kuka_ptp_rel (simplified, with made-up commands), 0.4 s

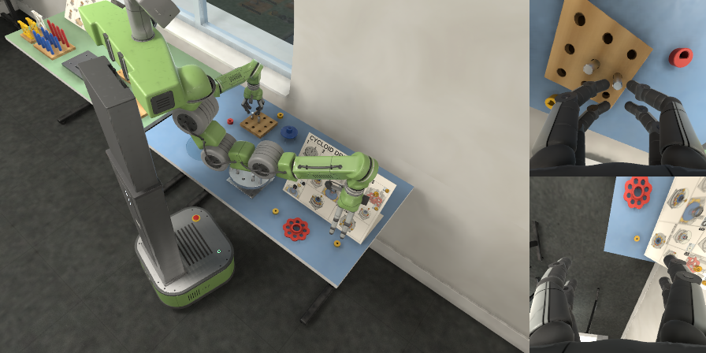R joints 57 27 64 26 113 156 26, 371 -648 345, 0 0 -100, 87 49 0, 126, tips 18 -74 147, 18 74 147, -18 74 147, -18 -74 147. L joints 2 27 5 61 143 114 95, 584 212 65, 0 0 -100, -70 71 0, 23, tips 18 19 146, 18 -19 147, -18 -19 146, -18 19 147. Torso joints 755. Base. Camera -302 -1072 1462, 38 50 -78, 82 -57 4

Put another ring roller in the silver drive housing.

L: PTP_REL {A1 0.03, A2 0.42, A3 -0.64, A4 -0.83, A5 0.80, A6 -1.52, A7 0.76}
L: GRIP(22.8)
